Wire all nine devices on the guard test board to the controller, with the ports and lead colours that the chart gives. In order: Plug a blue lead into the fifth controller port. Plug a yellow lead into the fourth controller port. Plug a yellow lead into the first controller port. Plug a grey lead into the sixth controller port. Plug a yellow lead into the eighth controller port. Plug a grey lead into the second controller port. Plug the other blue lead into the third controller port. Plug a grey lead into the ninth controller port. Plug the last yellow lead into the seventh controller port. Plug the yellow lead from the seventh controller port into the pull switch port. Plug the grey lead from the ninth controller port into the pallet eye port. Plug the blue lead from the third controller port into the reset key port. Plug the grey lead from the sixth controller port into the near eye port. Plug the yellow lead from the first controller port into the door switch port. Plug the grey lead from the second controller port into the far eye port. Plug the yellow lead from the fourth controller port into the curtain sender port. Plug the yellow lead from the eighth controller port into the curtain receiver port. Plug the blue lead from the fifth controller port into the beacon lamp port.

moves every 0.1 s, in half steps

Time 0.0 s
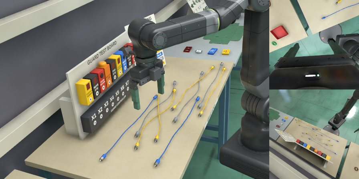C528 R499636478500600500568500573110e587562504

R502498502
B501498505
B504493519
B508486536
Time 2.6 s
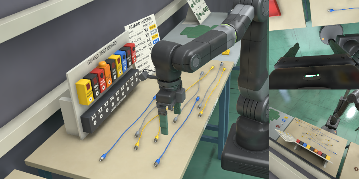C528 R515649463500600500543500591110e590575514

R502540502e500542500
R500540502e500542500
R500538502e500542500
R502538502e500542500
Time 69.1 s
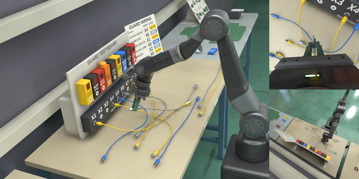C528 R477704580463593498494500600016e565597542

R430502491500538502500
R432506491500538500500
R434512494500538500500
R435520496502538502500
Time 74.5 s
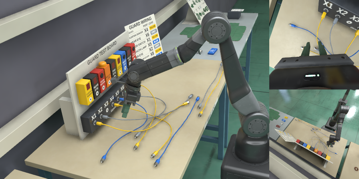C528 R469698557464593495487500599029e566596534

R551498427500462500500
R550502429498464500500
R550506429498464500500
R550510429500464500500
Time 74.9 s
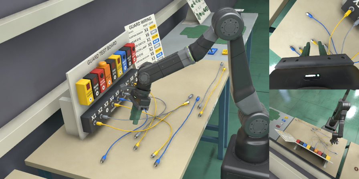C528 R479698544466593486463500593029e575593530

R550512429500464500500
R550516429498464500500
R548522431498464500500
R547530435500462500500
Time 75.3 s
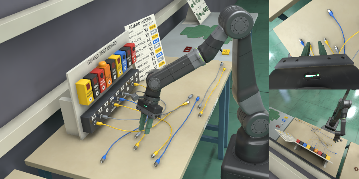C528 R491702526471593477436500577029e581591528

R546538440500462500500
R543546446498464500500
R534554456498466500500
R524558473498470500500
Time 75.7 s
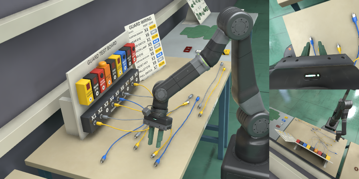C528 R499711515478593470419500559029e578592525

R514552485500478500500
R507538495
R502522500500496500500
R500510500
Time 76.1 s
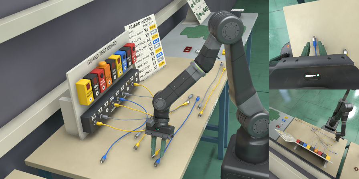C528 R501721512482593467412500548029e571594524

R500502500
hold
hold
hold
R500510500
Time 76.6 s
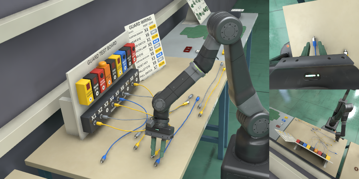C528 R501722512482593467412500547029e570595524

R498522498500498500500
R498528498
R500528500500498500500
R502524500
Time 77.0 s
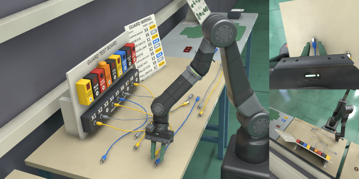C528 R501728512483593467411500546029e565597524

R502518500
hold
hold
hold
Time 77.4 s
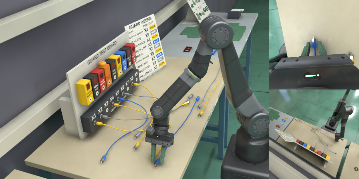C528 R501730511483593467411500546029e562598523

R500500500500500500472
hold
hold
R502498500
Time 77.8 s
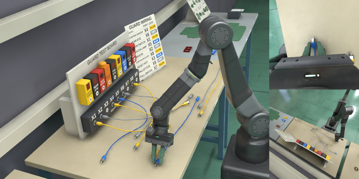C528 R501730511483593467411500546017e562598523

hold
hold
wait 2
R502480502500502500500
R499460504500506500500
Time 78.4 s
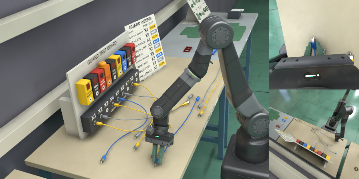C528 R501729512483593467411500547016e564597523

R495444515500516500500
R488438528500528500500
R482440545500534500500
R475446560500536500500
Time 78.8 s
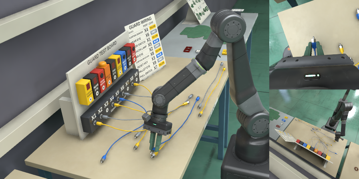C528 R498716517477593471422500562016e574593526

R471454569500536500500
R468462573500538500500
R467470575500538500500
R465474576502538502500
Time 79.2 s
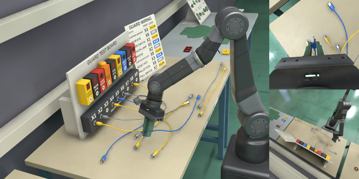C528 R491707533470593478442501582016e577592529

R465480576502538500500
R465484576500536500500
R465488578500536500500
R464490580502538500500
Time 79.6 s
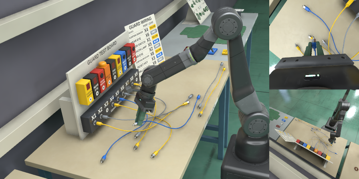C528 R483704550465593487467501595016e573593533

R465492578502538500500
R465496578502538500500
R465498578502536502500
R465500578500536502500
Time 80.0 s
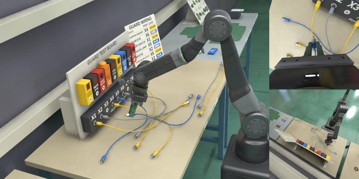C528 R474703568463593498495500600016e566596537

R465502578500538500500
R463508578502538500500
R461516573502538500500
R461524567502536500500
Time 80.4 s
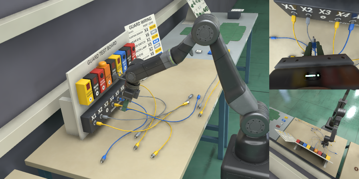C528 R466705585464593509524500597016e556601543

R457532554502530500500
R455534537500524502500
R464526523500514502500
R477514513
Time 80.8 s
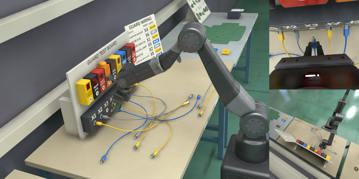C528 R456712594466593515541500591016e545609547

R489504506502502500500
R498502502
hold
hold
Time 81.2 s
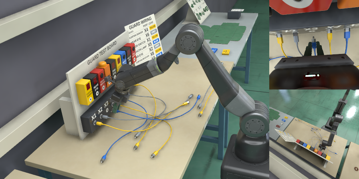C528 R454713595466593516542500591016e543610548

hold
R489498502
R478498506498500500500
R478500507
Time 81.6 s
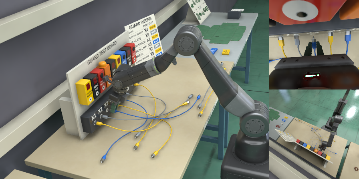C528 R451713596467593515542500591016e542611548

R484500507
R487498505500500500500
R486498507
R484498509
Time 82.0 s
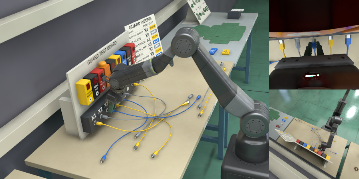C528 R449713597468594515542500591016e539614549

R482498508
hold
R490498506
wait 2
R498498502
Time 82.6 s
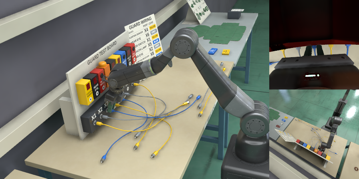C528 R448713597468594515542500591016e538615550

R504498499
R507498497
hold
hold
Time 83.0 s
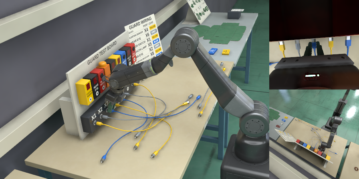C528 R448713597466593515542500591016e539614549

R504498499500500500513
hold
hold
hold
hold
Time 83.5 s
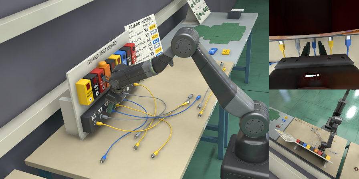C528 R448713597466593515542500591029e539614549

R502498498
R509492496
R518480492500498500500
R535466489500492500500
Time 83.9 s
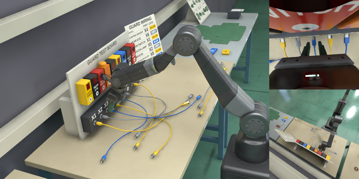C528 R451711596466593515541500591029e541612548

R553456491500482500500
R571454501500472500500
R585460512500466500500
R591466522500464500500
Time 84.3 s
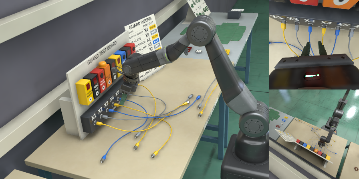C528 R467702597463593507520500598029e555603548

R593470526500464498500
R592474528500466498500
R594476529500466500500
R596480529500464500500
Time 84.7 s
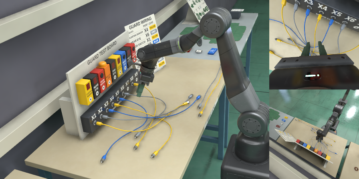C528 R488696604463593498493500600029e569597550

R596482529500464498500
R596486529500464498500
R597490525500464500500
R599494524498464500500
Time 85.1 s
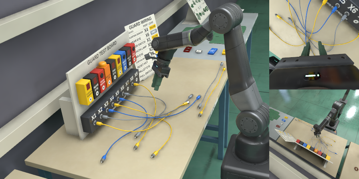C528 R509694610464593488466500594029e579594552

R600498522500464498500
R600504520500464498500
R601510516500464498500
R601518516500464500500
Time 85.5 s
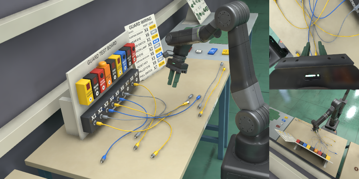C528 R531695614469593479442500582029e585594554

R599526514500464500500
R598536511500464498500
R594542508500464498500
R588550509500464498500
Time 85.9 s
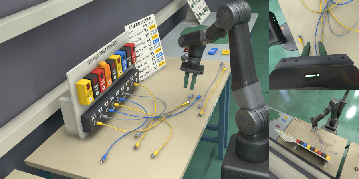C528 R552703617476593471422499563029e588595560

R580560507500466498500
R564566506500468498500
R540566503500472498500
R520556500500480498500
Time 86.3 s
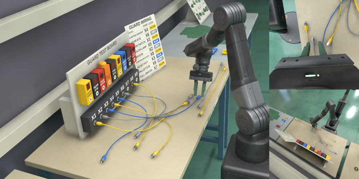C528 R563716618483593466411500545029e587599570

R509538498
R502520498
R500510498
R498504498502500500500
